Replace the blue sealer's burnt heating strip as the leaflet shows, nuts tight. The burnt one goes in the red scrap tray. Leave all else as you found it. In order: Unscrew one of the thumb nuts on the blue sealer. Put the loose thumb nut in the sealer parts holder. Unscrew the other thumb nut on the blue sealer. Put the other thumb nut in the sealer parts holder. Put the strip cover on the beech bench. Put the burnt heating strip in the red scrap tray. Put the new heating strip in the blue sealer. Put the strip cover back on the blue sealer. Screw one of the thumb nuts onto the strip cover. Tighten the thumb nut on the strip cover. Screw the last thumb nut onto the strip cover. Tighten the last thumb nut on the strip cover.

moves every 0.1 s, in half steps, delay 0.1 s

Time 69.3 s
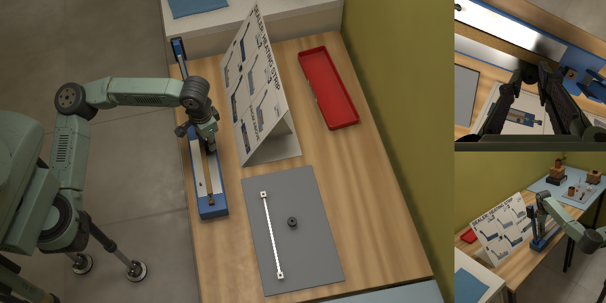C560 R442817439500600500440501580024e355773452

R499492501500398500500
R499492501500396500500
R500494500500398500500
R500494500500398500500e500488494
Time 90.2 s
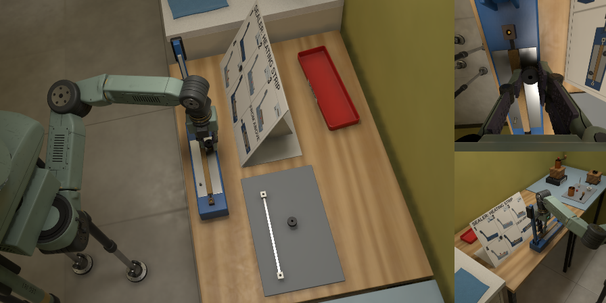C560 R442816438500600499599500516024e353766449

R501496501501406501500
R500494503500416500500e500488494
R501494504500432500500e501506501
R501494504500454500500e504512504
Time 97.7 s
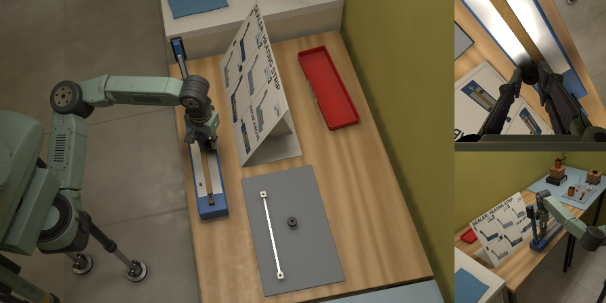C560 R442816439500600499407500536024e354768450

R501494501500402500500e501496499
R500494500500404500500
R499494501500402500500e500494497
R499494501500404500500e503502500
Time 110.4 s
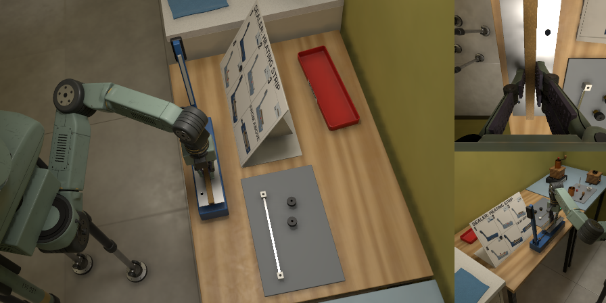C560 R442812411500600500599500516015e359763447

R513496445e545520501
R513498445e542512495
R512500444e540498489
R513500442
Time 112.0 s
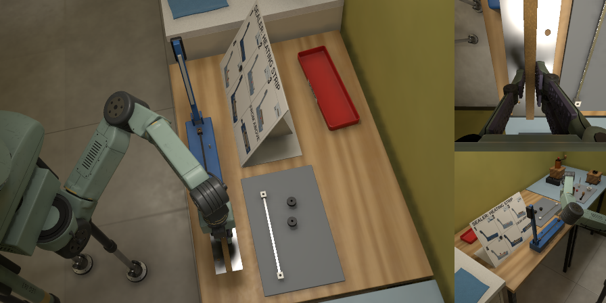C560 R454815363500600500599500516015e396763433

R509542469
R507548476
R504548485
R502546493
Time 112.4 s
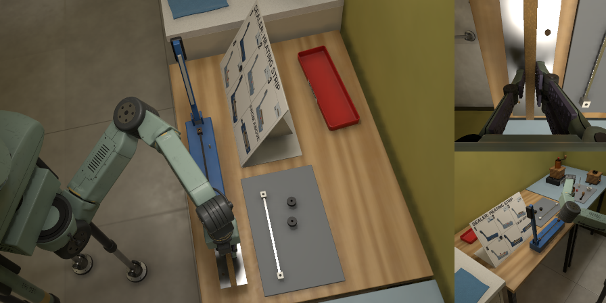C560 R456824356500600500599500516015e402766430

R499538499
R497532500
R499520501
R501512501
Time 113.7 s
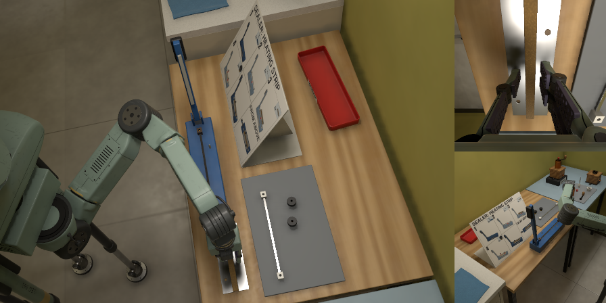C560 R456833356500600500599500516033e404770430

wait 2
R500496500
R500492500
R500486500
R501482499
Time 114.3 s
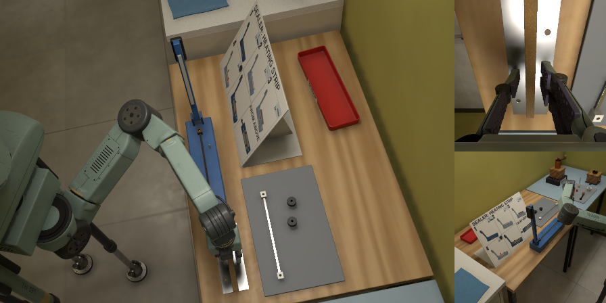C560 R456832356500600500599500516033e404769430

R500476500500502500500
R499472501500506500500e497496500
R497470506500516500500e497502503
R497470508500526500500
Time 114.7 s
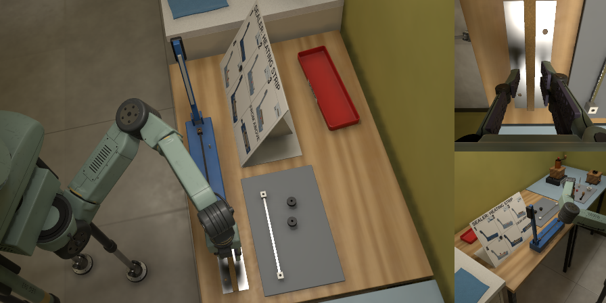C560 R456827356500600500599500514033e403768430

R497472511500534500500
R497476511500536500500
R497482511500536500500
R497484511501538501500
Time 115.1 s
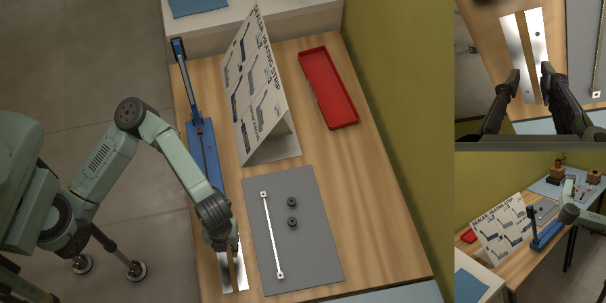C560 R455821358500600499600500492033e402768431

R497484511501540501500
R497486511500540500500
R496488513500538500500
R496488513500538500500
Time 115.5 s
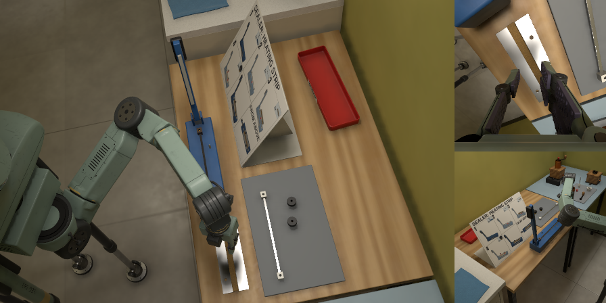C560 R454818361500600500593500464033e401770433

R496488513500538500500
R497490511500538500500
R496492513500538500500
R496492513500538500500
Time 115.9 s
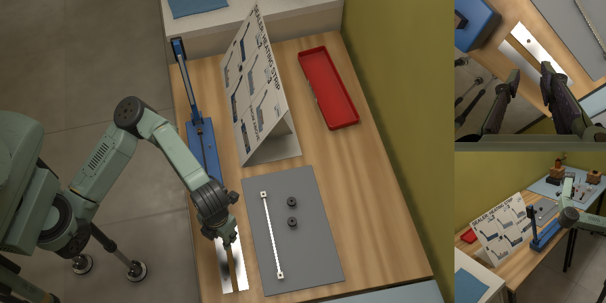C560 R453815363500600500580500440033e400772434

R496492513501538499500
R494492514501538499500e486488505
R494494514501538501500e483482505
R496494513501536501500
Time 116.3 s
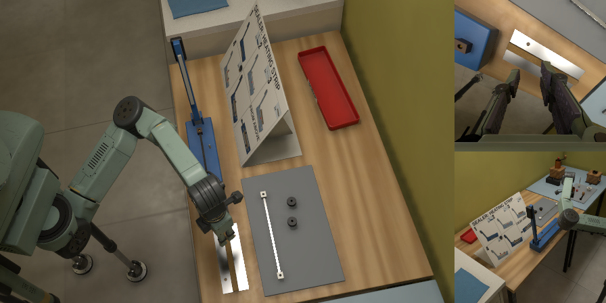C560 R452814366500600500559500419033e398773436

R496496513500538500500
R494498514500538500500e487502510
R496498515500538500500e480486508
R496500515500538500500e483492508
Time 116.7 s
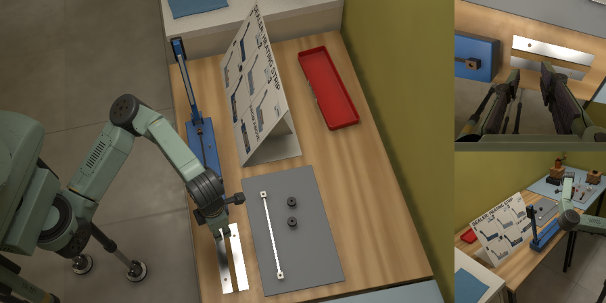C560 R451813369500600500535500406033e396773437

R494500517500538500500
R493500518500538500500
R494500520500538500500e480492508
R496500518500538500500e477484508
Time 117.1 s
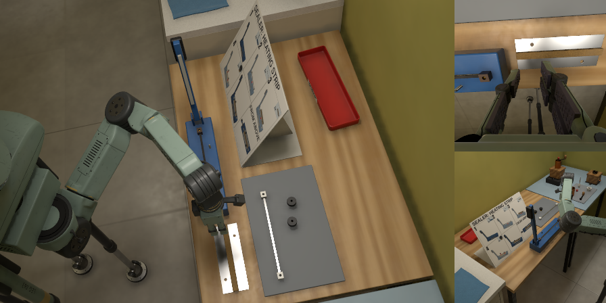C560 R450813372500600500507500400033e393773439

R494500520500538500500
R494500517500538500500
R494500520501538501500e489508508
R494500520501538501500e479488507
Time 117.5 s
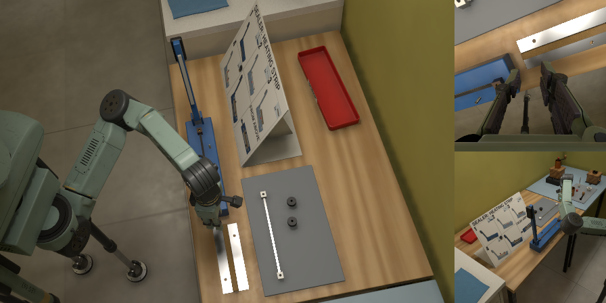C560 R449813376500600500479500402033e389773441

R494500520500538500500e479490507
R495500521500538500500e484504510
R495500521500538500500e484506510
R494500523500538500500e476490507
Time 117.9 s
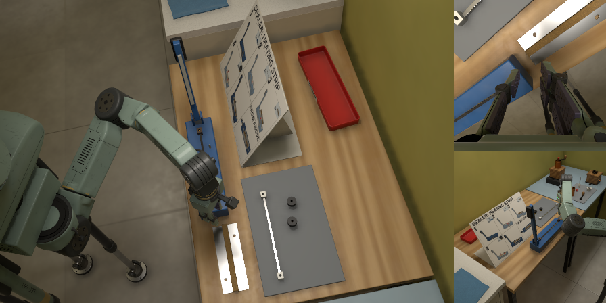C560 R447813381500600500452500412033e385772443

R493500521500538500500e476490507
R493500521500538500500
R495500521500538500500
R495500521500538500500e484502507
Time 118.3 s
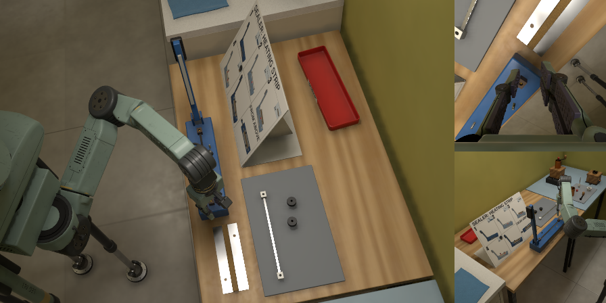C560 R446813385500600500430500429033e381772445

R494502520500538500500e477488505
R493502521500538500500e480494505
R494502520500538500500
R494502517500538500500e486502505
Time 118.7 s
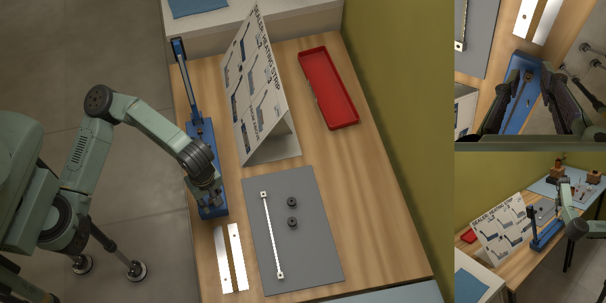C560 R445813390500600500413500452033e377772446

R496504513500536500500e483484500
R497508508501532501500
R499516504500522500500
R500524500500514500500
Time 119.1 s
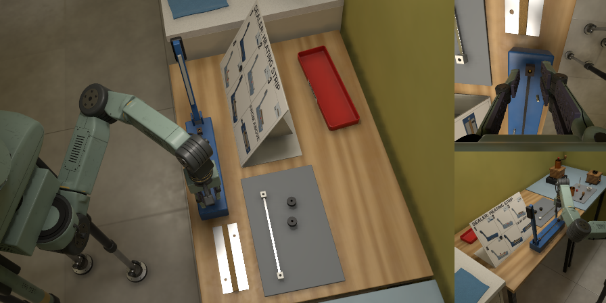C560 R444814393500600500403500476033e374771447

R500522500
R500518500500502500500
R500514500500502500500
R500508500
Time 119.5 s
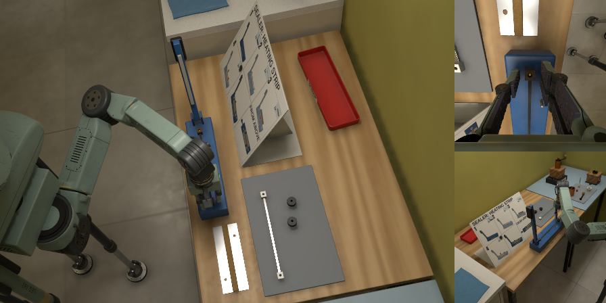C560 R444818393500600500402500483033e375774448

hold
hold
hold
R500500500500500500468
hold
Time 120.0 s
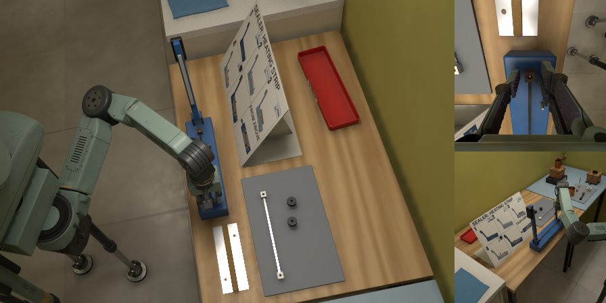C560 R444819393500600500401500483032e375775448

hold
hold
hold
hold
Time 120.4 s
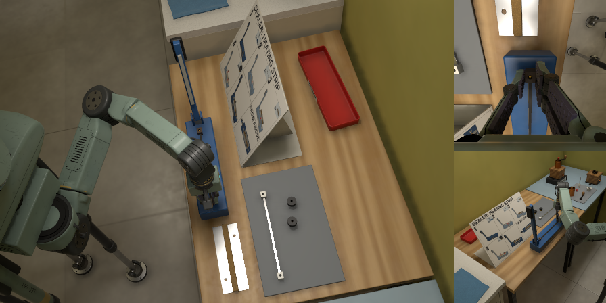C560 R444819393500600500401500484016e375775448

hold
hold
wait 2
R500498500
R500496500
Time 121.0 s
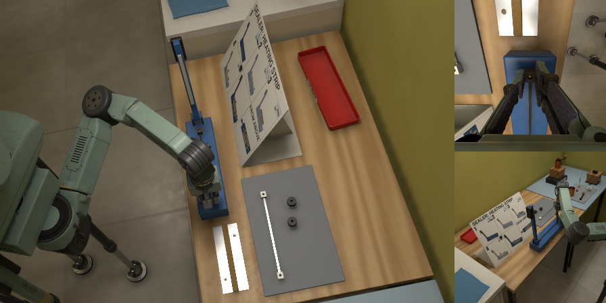C560 R444819393500600500401500484015e375775448

R499494501
R500490503
R500488503
R500486500
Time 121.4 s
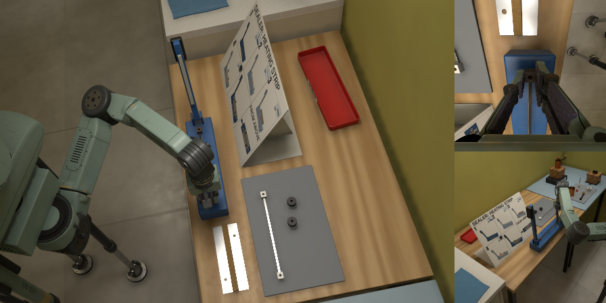C560 R444818393500600500401500483015e374775448

R500486500
R500488500
R500490500
R500492500
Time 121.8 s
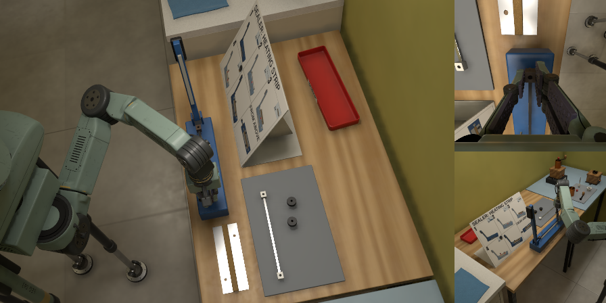C560 R444815393500600500401500483015e375773448

R500494500
R500496500
hold
hold
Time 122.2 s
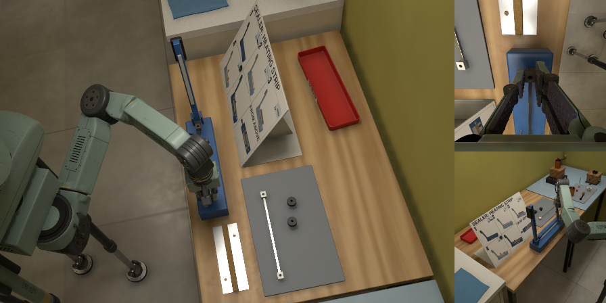C560 R444814393500600500401500483015e375773448

hold
R500496500
R500484500e497482500
R500466500e497464500
R500452500e500454500
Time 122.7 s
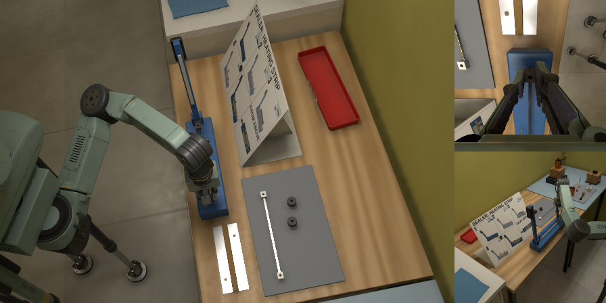C560 R444813393500600500401500484015e375771447

R499448499e500454500
R500452500e500454500
R500454500e500454500
R500458500e500456500
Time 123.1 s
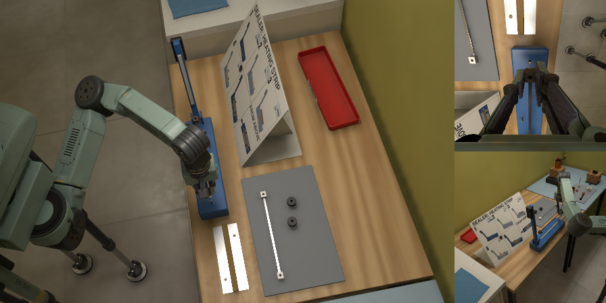C560 R444802393500600500401500483015e375761447

R500464500e499460501
R500482500e499474501
Re499488501
hold
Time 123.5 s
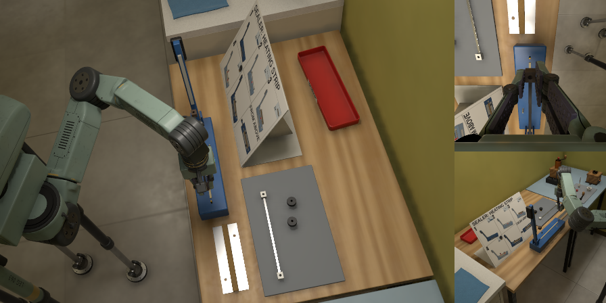C560 R444795393500600500401500484015e374753447

hold
R506492500
R516484502
R527474505
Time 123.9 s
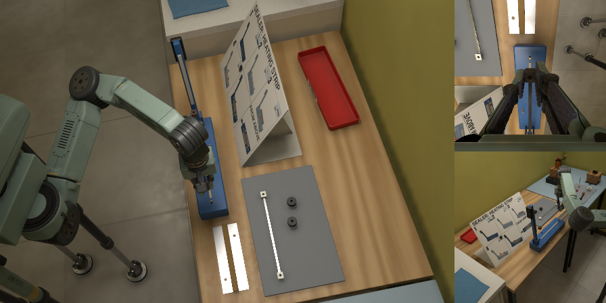C560 R444795393500600500401500483015e375753447

R538466508
R546456513
R552450522501500499500
R552448530
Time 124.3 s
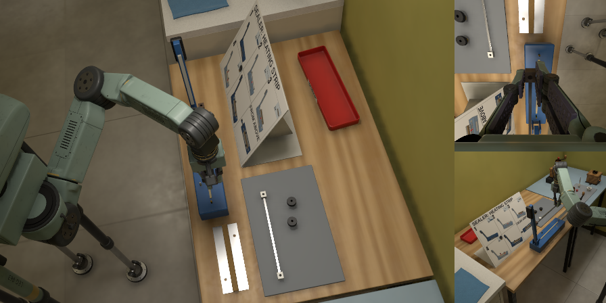C560 R452788395499600500401499483015e380750444

R549446536
R545450543501502499500
R542454549
R540458556501502499500
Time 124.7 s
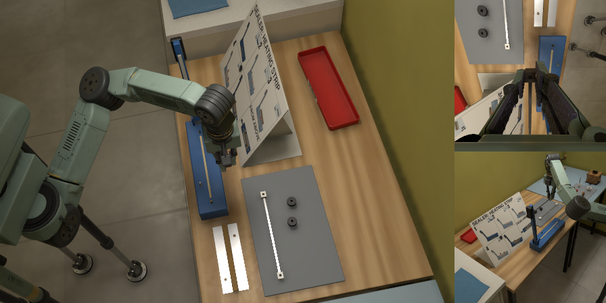C560 R462777402500600500401500484015e386746440

R537462558501502499500
R532466564501504499500
R527468568
R520472570501502499500
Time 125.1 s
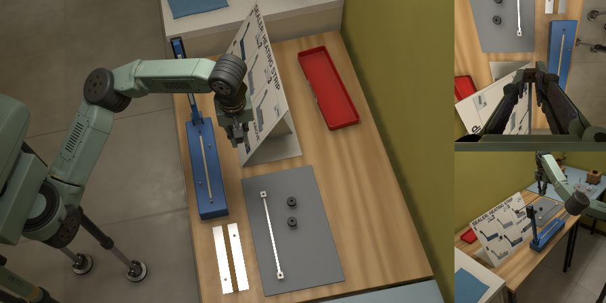C560 R470768415500600500401500486015e390743436

R517474575501502499500
R515476578501504501500
R512478578
R508482574503502500500
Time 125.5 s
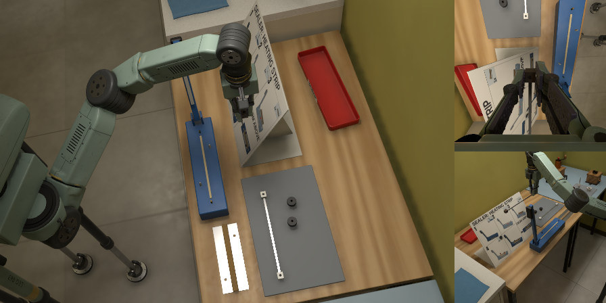C560 R474762430500600499401500488015e393741433

R503488567e506484486
R501492555501502499500e503484489
R499492545501502499500e504488490
R500496528
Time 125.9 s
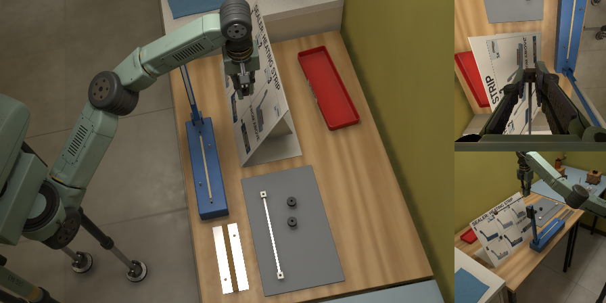C560 R475759445500600499401500490015e395738430

R500498517
R500500508
hold
hold
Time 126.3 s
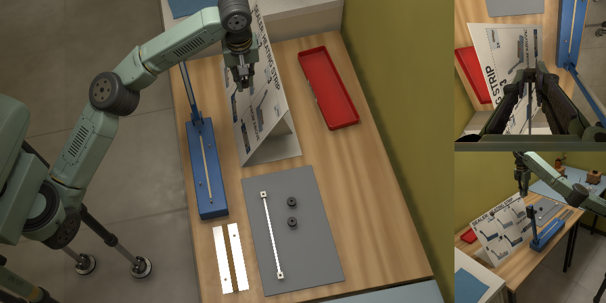C560 R474759449500600500400500490015e396738429

hold
B503501500
B510504500
B521508500
B533513500
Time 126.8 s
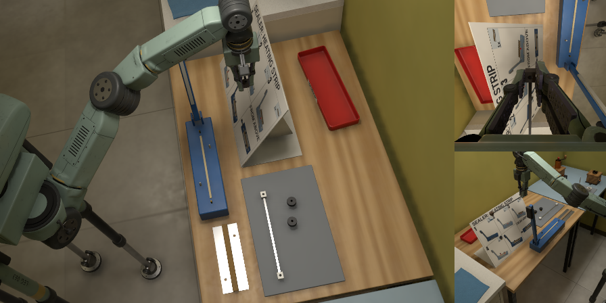C560 R476758449501600500400501490015e398738430

B544517500
B552520499
B556522499
B561524500
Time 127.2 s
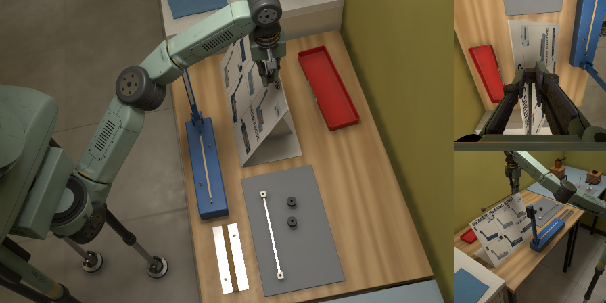C560 R494759452500600500400500490015e416738432

B561524500
B562524500
B558522499
B552520500
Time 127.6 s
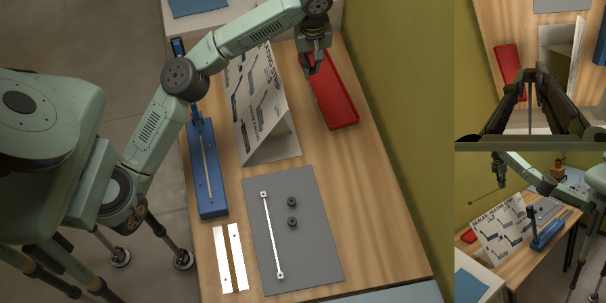C560 R522759456500600500400500490015e443738437

B545517500
B534513500
B524509499
B513505500
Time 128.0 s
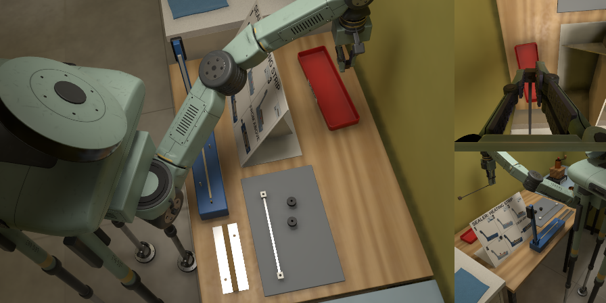C560 R543759459500600500400500490015e464738439

hold
hold
hold
hold
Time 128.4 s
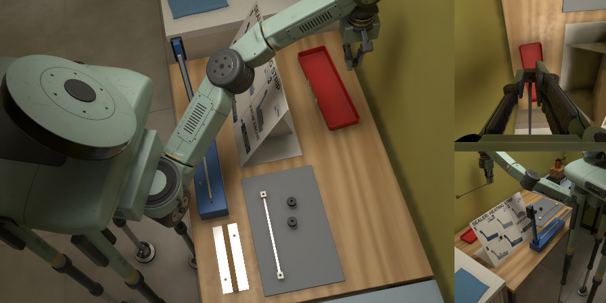C560 R546759460500600500400500490015e467738440

hold
hold
hold
R501508501
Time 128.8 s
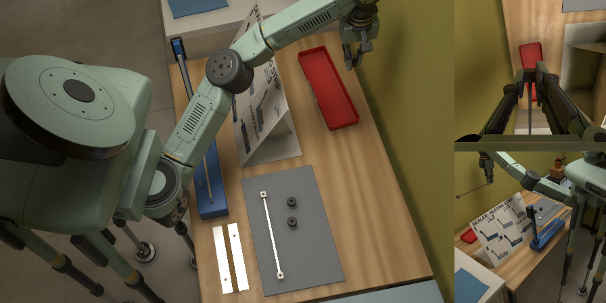C560 R546759460500600500400500490015e467738440

R500518503500498500500
R497528506
R498538507500496500500
R498550507500494500500
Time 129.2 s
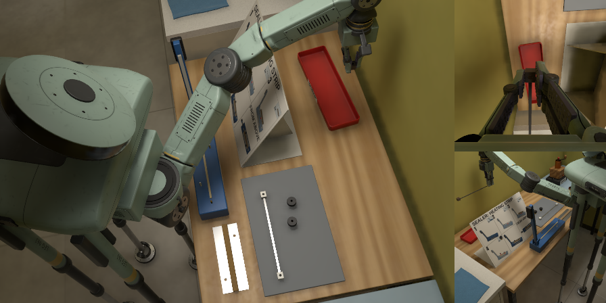C560 R546763461500600500401500489015e466740442

R497558506500494500500
R498562507500494500500
R498562507500494500500
R497562508499494499500
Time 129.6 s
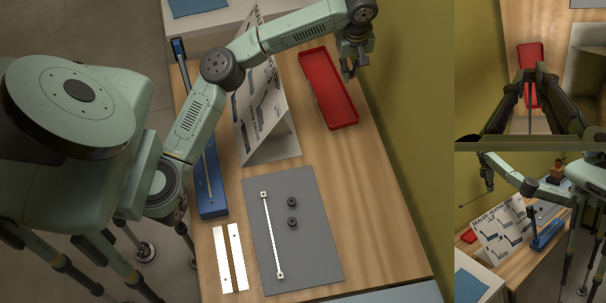C560 R545776462500600500401500485015e462745448

R497560508499494499500
R497560508500494500500
R497560508500494500500
R497556508500494500500
